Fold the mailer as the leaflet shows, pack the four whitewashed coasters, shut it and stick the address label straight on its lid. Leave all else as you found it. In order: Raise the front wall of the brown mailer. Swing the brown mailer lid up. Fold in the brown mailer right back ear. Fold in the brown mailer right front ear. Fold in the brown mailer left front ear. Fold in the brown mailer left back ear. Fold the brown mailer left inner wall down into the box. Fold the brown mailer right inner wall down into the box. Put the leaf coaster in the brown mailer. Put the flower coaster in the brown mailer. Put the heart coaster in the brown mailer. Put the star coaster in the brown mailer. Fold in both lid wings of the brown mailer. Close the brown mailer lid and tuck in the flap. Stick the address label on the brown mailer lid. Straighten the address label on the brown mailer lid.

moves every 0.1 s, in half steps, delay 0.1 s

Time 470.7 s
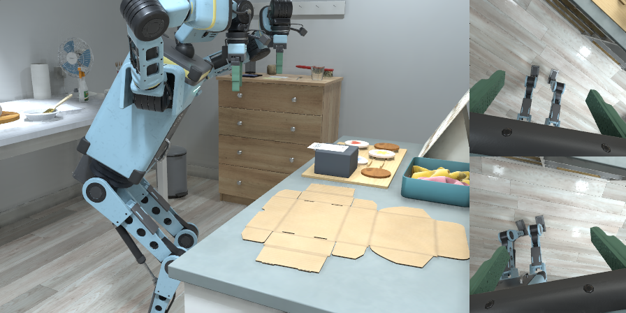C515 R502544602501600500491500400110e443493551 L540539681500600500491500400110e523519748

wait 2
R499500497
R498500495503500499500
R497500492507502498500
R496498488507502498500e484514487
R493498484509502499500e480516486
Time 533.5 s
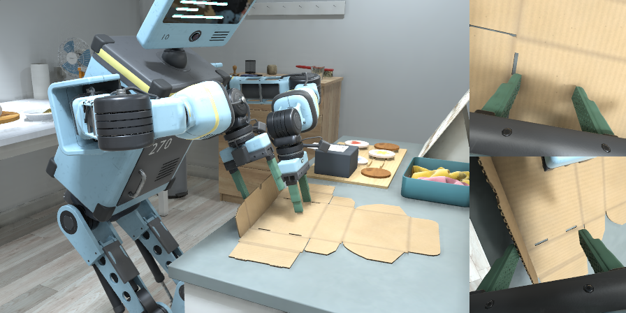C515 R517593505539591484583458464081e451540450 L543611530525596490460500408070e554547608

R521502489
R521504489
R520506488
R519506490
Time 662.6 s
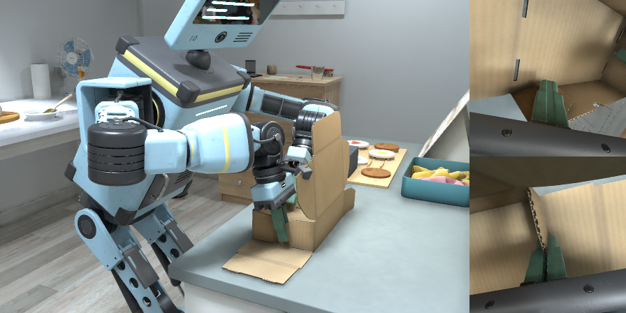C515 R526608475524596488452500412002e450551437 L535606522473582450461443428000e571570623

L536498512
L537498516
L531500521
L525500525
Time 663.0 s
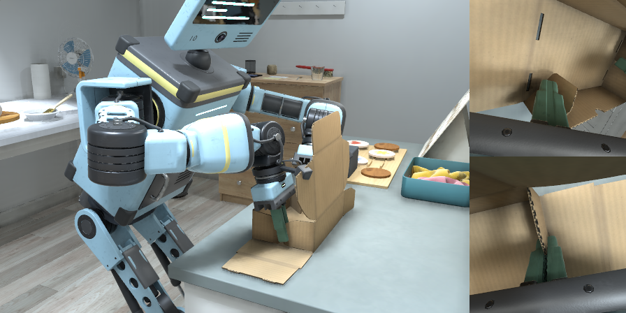C515 R526608475524596488452500412002e450551437 L542605525473582450460443428000e571569628

L520500531
L518500537499500502500
L529498546491500507500e495504567
L544496552481500510500e487510587
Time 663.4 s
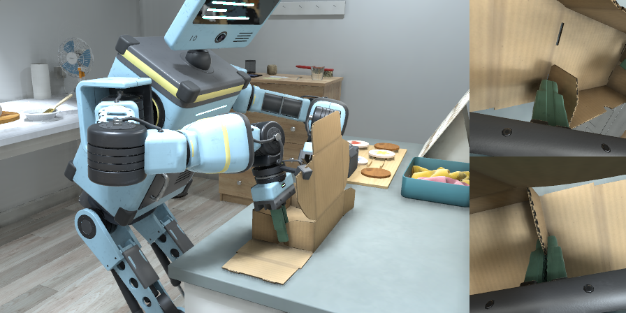C515 R526608475524596488452501412002e450551437 L547605534471580448462440430000e571569639

L555496541481500510500
L558498521486500508500
L558500512489500506500
L557502509489500506500
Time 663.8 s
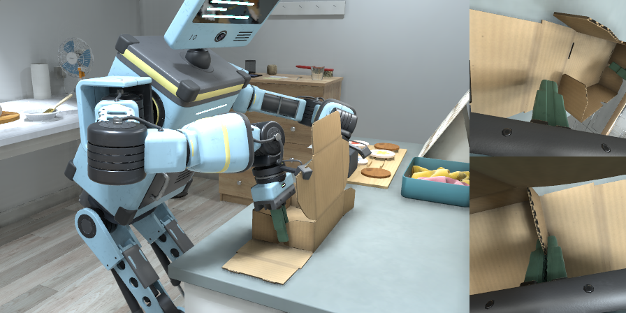C515 R526608475524596488452500412002e450550437 L560604540467571438466430437000e568572650

L562504496489500506500
L566504480489500506500
L570502474490500505500
L569502471492500505500
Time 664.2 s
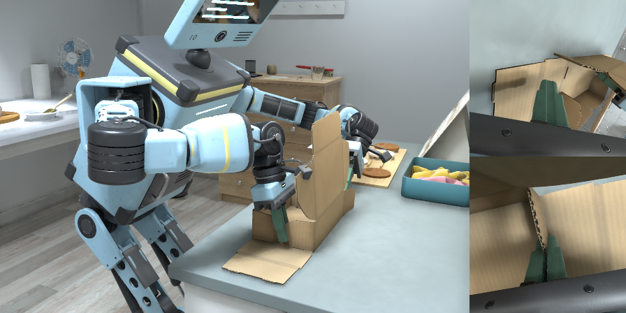C515 R526608475524596488452500412002e450550437 L574605538463564433469424444000e568576647

L555502459
L531504448498498499500
L501504442
L481506445
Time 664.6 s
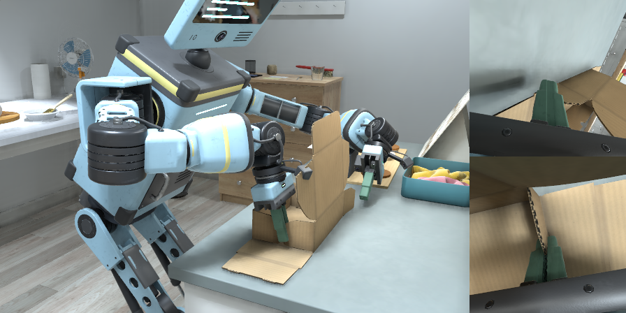C515 R526608475524596488452500412002e450550437 L581605527463562431470422445000e569577635

L481504465
hold
hold
hold
